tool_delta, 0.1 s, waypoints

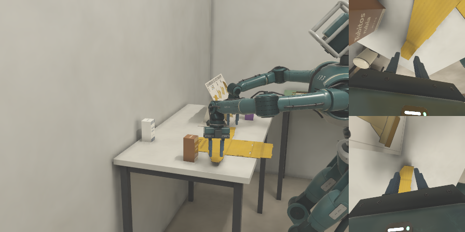R 329 592 1962, 2 98 21, 100 -4 5, 38. L 181 594 1488, -3 98 -20, 100 4 6, 38. Base. Camera 647, 0 27 96, 100 1 0

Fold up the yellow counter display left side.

R523507507506493452500 L475492506494506453500 B500500500
